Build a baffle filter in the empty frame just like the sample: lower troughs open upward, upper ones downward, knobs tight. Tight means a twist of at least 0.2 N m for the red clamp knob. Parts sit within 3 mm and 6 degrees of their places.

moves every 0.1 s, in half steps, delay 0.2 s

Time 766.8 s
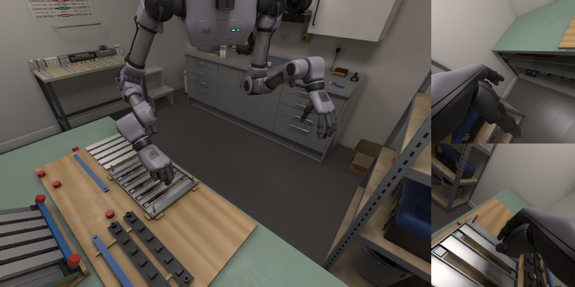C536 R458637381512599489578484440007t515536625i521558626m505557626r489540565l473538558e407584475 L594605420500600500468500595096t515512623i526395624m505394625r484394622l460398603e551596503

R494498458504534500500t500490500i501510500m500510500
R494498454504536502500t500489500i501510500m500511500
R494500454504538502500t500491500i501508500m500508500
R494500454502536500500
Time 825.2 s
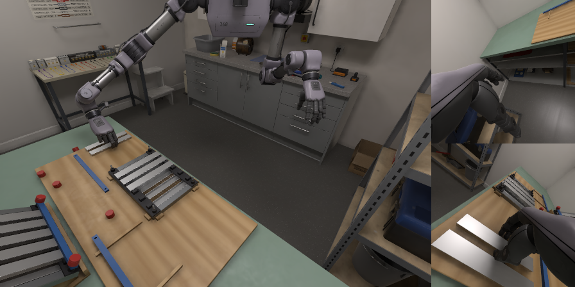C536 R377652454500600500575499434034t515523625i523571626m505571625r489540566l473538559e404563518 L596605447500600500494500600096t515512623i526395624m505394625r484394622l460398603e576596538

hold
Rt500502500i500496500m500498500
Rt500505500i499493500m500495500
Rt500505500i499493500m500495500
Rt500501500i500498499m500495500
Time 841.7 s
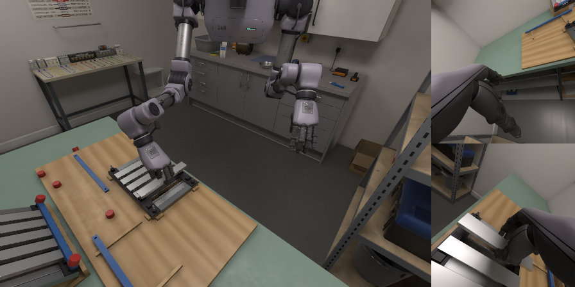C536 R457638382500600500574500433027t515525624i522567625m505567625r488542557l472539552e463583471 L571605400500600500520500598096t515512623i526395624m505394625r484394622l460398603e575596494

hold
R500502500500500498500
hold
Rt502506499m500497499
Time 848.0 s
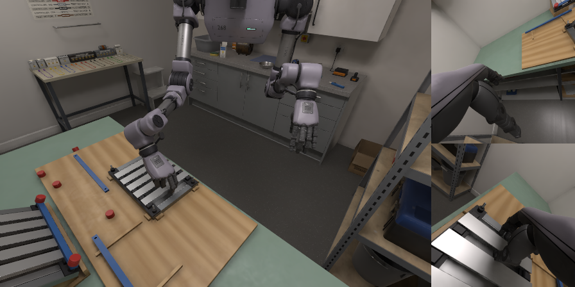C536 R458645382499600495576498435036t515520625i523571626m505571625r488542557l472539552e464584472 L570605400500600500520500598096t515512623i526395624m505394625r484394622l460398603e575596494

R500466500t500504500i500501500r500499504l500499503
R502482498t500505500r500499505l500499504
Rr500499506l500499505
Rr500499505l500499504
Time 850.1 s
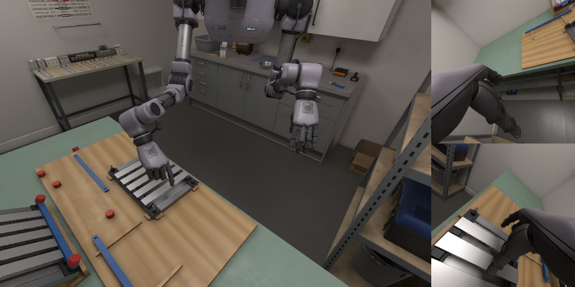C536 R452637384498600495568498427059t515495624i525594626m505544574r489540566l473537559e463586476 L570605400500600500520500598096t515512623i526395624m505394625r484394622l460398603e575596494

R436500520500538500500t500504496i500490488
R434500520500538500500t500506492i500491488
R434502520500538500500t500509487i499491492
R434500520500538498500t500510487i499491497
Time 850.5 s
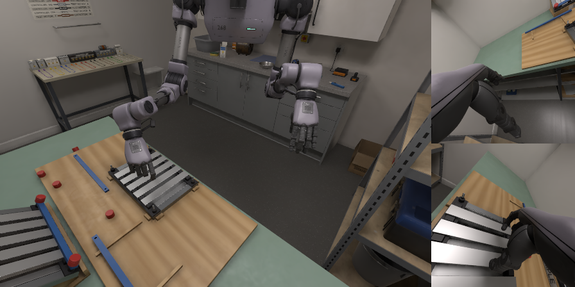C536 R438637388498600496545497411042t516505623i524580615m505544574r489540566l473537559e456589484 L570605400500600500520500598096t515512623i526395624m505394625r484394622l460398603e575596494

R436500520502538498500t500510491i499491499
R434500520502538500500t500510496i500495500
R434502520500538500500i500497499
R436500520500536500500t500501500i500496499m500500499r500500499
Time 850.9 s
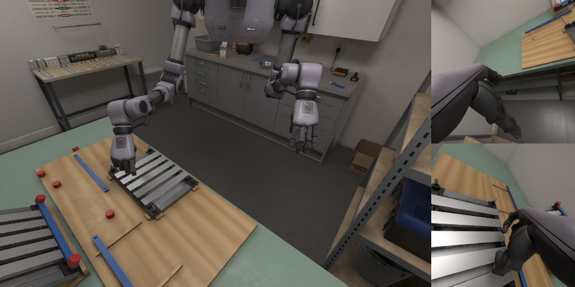C536 R422637393498600498514498401021t516520609i523568610m505544574r489540566l473537559e449590492 L570605400500600500520500598096t515512623i526395624m505394625r484394622l460398603e575596494

R436500520500536500500i500499500m500499500r500500501
R434500518500538500500t500502500m500500501r500500501
R436500520500538500500t500501499i500501500m500500501
R434500520502538500500t500503499i500497499m500500498r500501498l500500499
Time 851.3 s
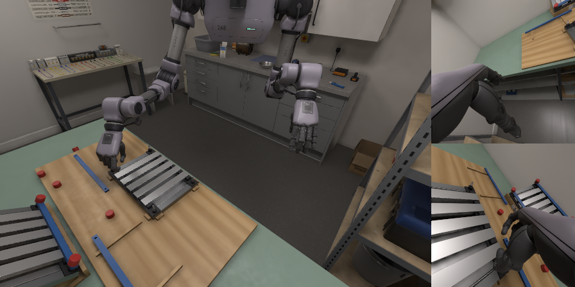C536 R408637398499600498485498401018t516522609i523566609m505543574r489540566l473537559e443589496 L570605400500600500520500598096t515512623i526395624m505394625r484394622l460398603e575596494

R434502520502538500500t500502500i500501500m500500499r500501500l500500501
R434500518500538500500t500502500i500499500l500500501
R436500520500536500500i500502501m500500501r500499501
R436500520500536500500t500501500
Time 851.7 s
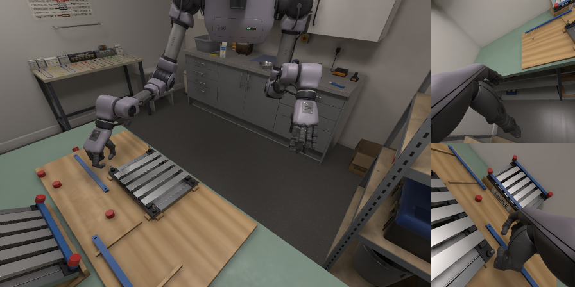C536 R393637402499600499458499409015t516525608i523566609m505543573r489541566l473537560e438588498 L570605400500600500520500598096t515512623i526395624m505394625r484394622l460398603e575596494

R436500520502538500500
R436500518502538500500
R440504518500536500500
R454518516500528500500
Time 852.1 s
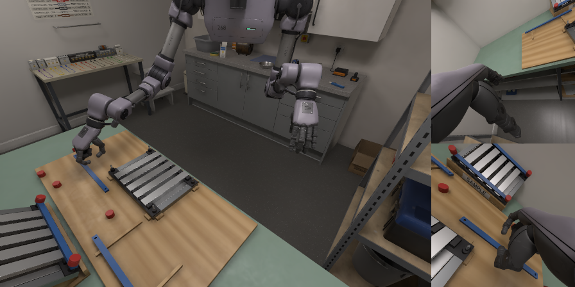C536 R379637407500600500434500425014t516526608i523567610m505543574r489540566l473537560e433585497 L570605400500600500520500598096t515512623i526395624m505394625r484394622l460398603e575596494

R466534512502518500500
R484544504502508500500
R496544500
R502528500
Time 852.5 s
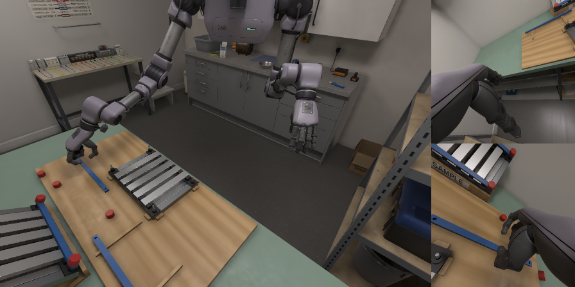C536 R371644409501600501424501436014t516526608i523567610m505543574r489540566l473537560e432584494 L570605400500600500520500598096t515512623i526395624m505394625r484394622l460398603e575596494

R500510500
R500502500
hold
hold
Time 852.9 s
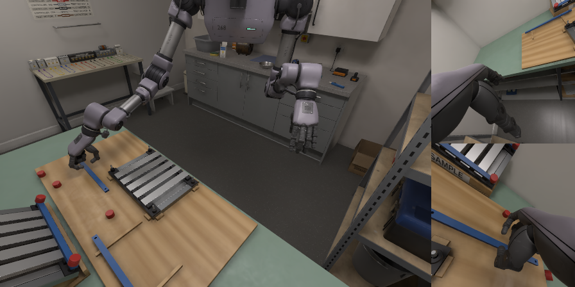C536 R371648409501600501423501436014t516526608i523567610m505543574r489540566l473537560e433584492 L570605400500600500520500598096t515512623i526395624m505394625r484394622l460398603e575596494

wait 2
R500504498
R500510498498500500500
R500512496
R500510498500500502500
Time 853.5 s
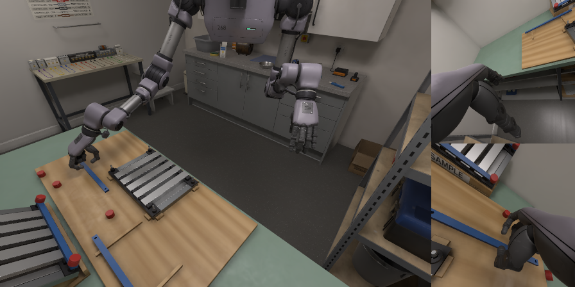C536 R371648409501600500424501436014t516526608i523567610m505543574r489540566l473537560e433584492 L570605400500600500520500598096t515512623i526395624m505394625r484394622l460398603e575596494

R500510496
R500512498
R498510498
R498510500
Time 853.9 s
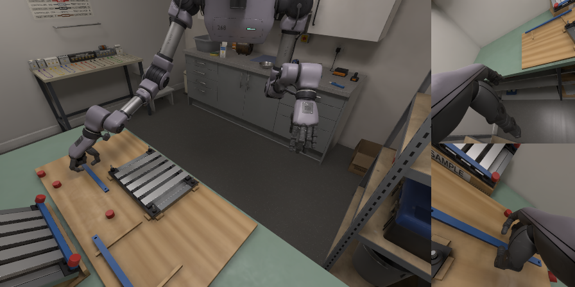C536 R371651408500600500424500436014t516526608i523567610m505543574r489540566l473537560e434584490 L570605400500600500520500598096t515512623i526395624m505394625r484394622l460398603e575596494

R500512500
R500512500
R500510498498500500500
R500510500
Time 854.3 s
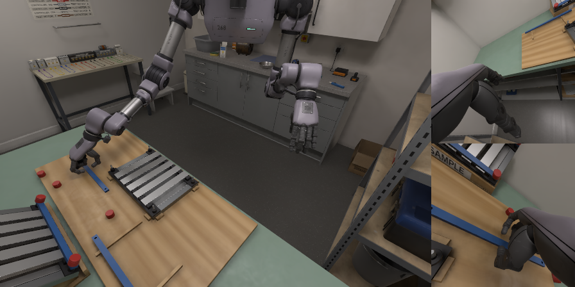C536 R371653408500600500424500436014t516526608i523567610m505543574r489540566l473537560e435583488 L570605400500600500520500598096t515512623i526395624m505394625r484394622l460398603e575596494

R500512500
R500512500
R500510500
R500508500
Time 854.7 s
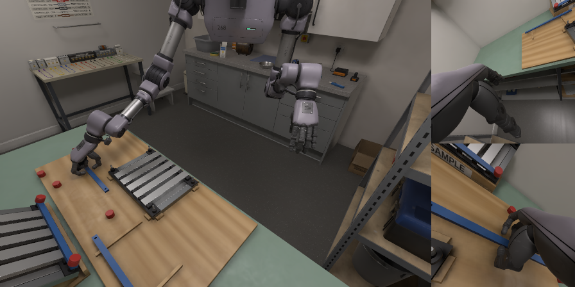C536 R371656408500600499424499436014t516526608i523567610m505543574r489540566l473537560e435583487 L570605400500600500520500598096t515512623i526395624m505394625r484394622l460398603e575596494

hold
R500500500
R502500502
hold
Ri500501500
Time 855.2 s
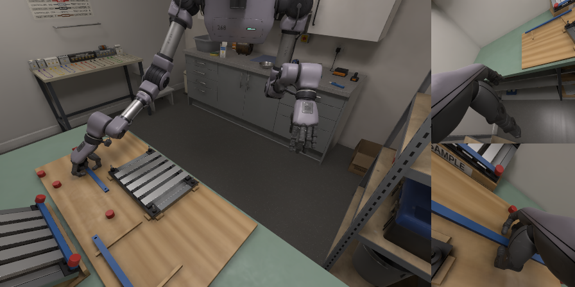C536 R371656408500600499424499436014t516526608i523566609m505543574r489540566l473537560e435583487 L570605400500600500520500598096t515512623i526395624m505394625r484394622l460398603e575596494

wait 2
Rt500502500i500498500
Rt500505500i500495500
R500502500
Ri500495500
R500504502i500496500
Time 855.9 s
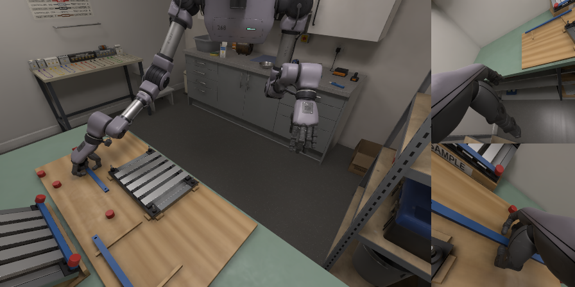C536 R371656408500600499424499436011t516528608i523565609m505543574r489540566l473537560e435583487 L570605400500600500520500598096t515512623i526395624m505394625r484394622l460398603e575596494

Ri500496500
Rt500502501i500496501
R502502502t500503501i500501501
Rt500501499i500499499
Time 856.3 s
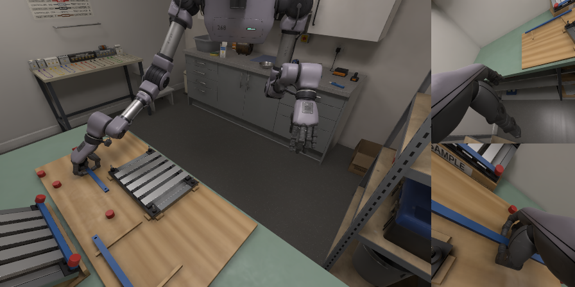C536 R371656408500600499424499436005t516531608i522559609m505543574r489540566l473537560e435583487 L570605400500600500520500598096t515512623i526395624m505394625r484394622l460398603e575596494

Rt500504498i500496497m500500497r500501498l500500498
Rt500506497i499492496r500500497
R500502500m500500497r500500497l500500497
Rt501507498i499492497m500500497r500500497
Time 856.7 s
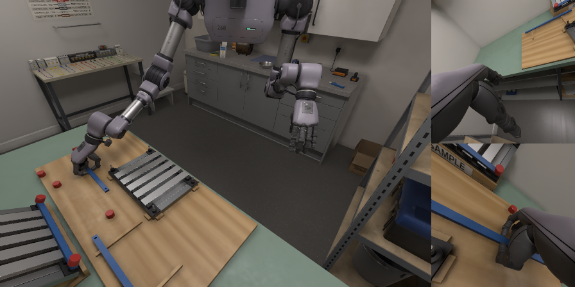C536 R371657408500600499423499436004t516532607i522559609m505543572r489540564l473537558e435583487 L570605400500600500520500598096t515512623i526395624m505394625r484394622l460398603e575596494

R500502500m500500497r500500497l500500498
Rm500500497r500500497l500500498
Rm500500497r500500497l500500498
hold
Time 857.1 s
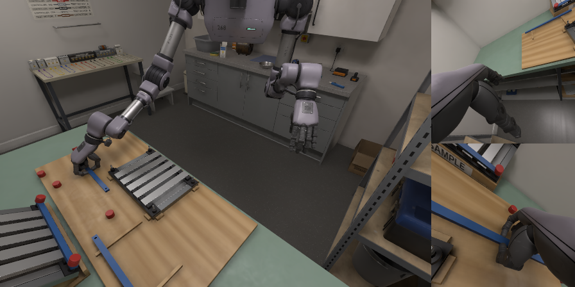C536 R371657408500600499423499436003t515532608i522558609m505543569r489540561l473537556e435583487 L570605400500600500520500598096t515512623i526395624m505394625r484394622l460398603e575596494

Rm500500497r500501498l500501498
R500502502
hold
Rm500501498r500501498l500501498
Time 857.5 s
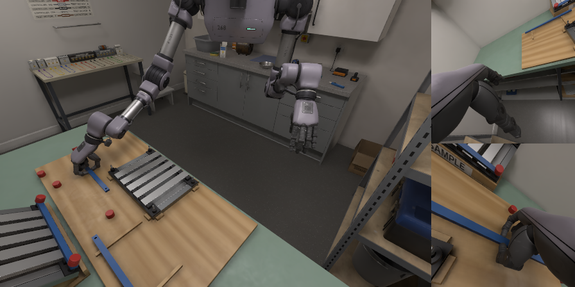C536 R371657408500600499423499436003t515532608i522558609m505543564r488541558l473538553e435583487 L570605400500600500520500598096t515512623i526395624m505394625r484394622l460398603e575596494

hold
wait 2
R502482502
R500460502
R498432498
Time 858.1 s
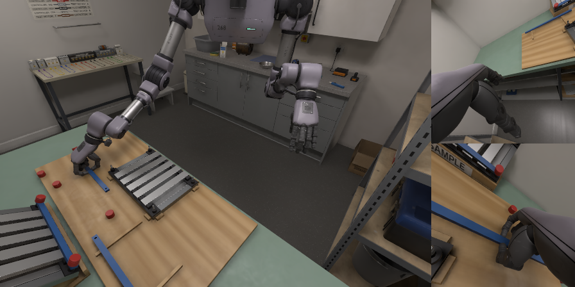C536 R371656408500600499423500436004t515532608i522558609m505544563r488542556l472539551e435583488 L570605400500600500520500598096t515512623i526395624m505394625r484394622l460398603e575596494

R502416502
R524430526
R548452552
R569476569
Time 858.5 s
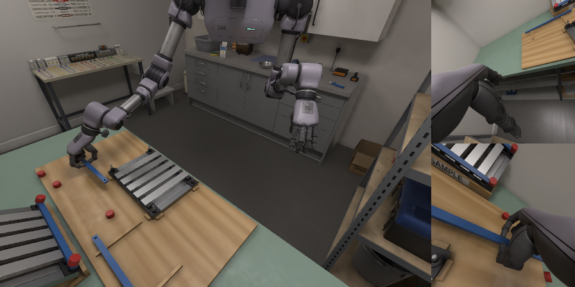C536 R372644408500600499423499436004t515532608i522558610m505544563r488542556l472539551e433584494 L570605400500600500520500598096t515512623i526395624m505394625r484394622l460398603e575596494

R575492575
R575500577
R575502579
R575502577
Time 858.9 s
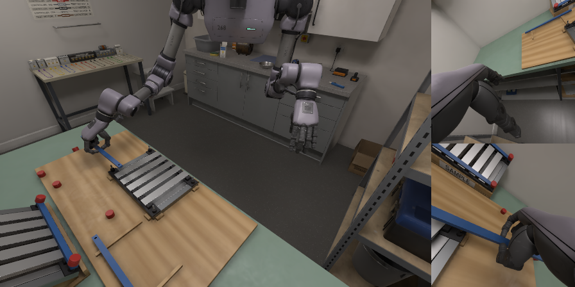C536 R386637424499600499423499436004t515532608i522558610m505544563r488542556l472539551e437589519 L570605400500600500520500598096t515512623i526395624m505394625r484394622l460398603e575596494

R575500577
R575500577
R575502577502500498500
R577502577
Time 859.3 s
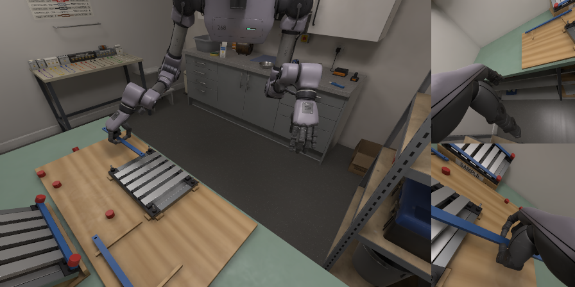C536 R403637441499600499423499436004t515532608i522558610m505544563r488542556l472539551e446589538 L570605400500600500520500598096t515512623i526395624m505394625r484394622l460398603e575596494

R575500575
R575500577
R573500575
R569500571
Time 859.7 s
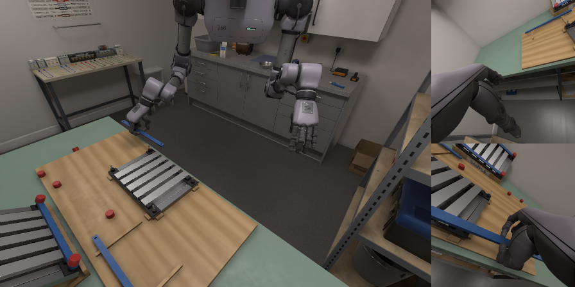C536 R419637458500600500423500436004t515532608i522558610m505544563r488542556l472539551e462586555 L570605400500600500520500598096t515512623i526395624m505394625r484394622l460398603e575596494

R562500564
R550502552
R536502538
R518500520
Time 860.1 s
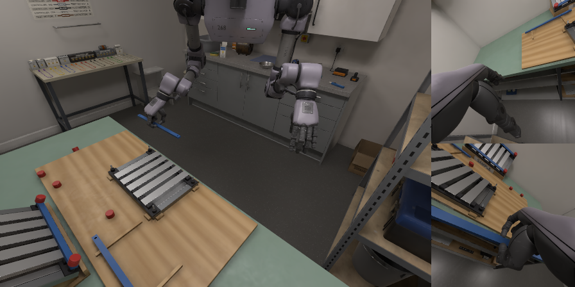C536 R434637473500600500423500436004t515532608i522558610m505544563r488542556l472539551e482579566 L570605400500600500520500598096t515512623i526395624m505394625r484394622l460398603e575596494

hold
hold
R500500500
hold
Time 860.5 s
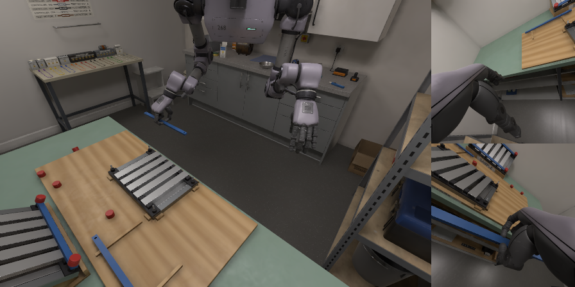C536 R437637476500600500423500436004t515532608i522558610m505544563r488542556l472539551e485577567 L570605400500600500520500598096t515512623i526395624m505394625r484394622l460398603e575596494

hold
B503501500
B511505500
B522511500
B533517500
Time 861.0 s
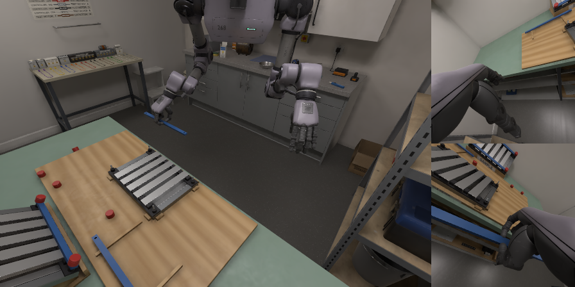C536 R437637475500600500423500436004t515532608i522558610m505544563r488542556l472539551e486577565 L571606399500600500520500598096t515512623i526395624m505394625r484394622l460398603e575596492

B543522500
B550525500
B554527500
B555528500
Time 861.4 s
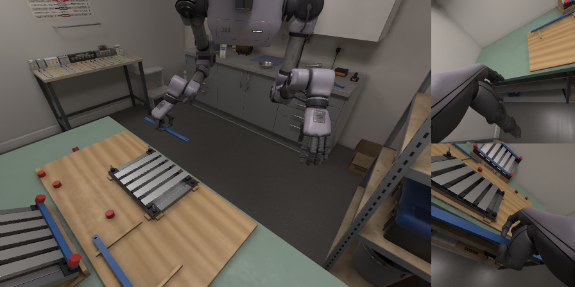C536 R442637459500600500423500436004t515532608i522558610m505544563r488542556l472539551e489577553 L575606383500600500520500598096t515512623i526395624m505394625r484394622l460398603e578596479

Rt503508497m500501500r500501500l500501500 B555527500
B553526500
B547523501
B539520501
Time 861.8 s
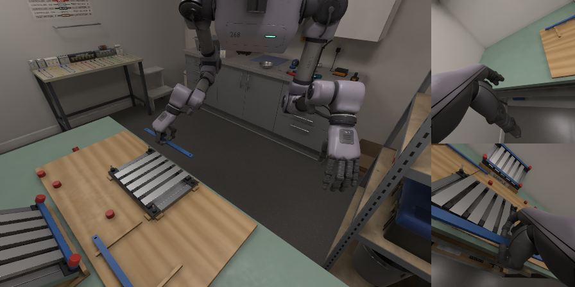C536 R449637432500600500423500436004t516532608i522558610m505545563r488542556l472540551e496577527 L582605356500600500520500598096t515512623i526395624m505394625r484394622l460398603e585596453

B529515500
B519509500
B508503500
hold
